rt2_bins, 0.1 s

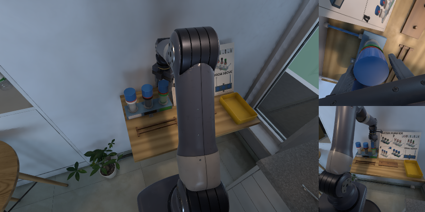R 589 -71 160, 0 0 -100, -81 -59 0, 70. Base. Head -17 50. Camera 15 130 719, 62 -19 -76, -30 -95 0

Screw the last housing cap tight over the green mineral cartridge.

0 128 129 128 128 129 169 93 128 128 128 128 128
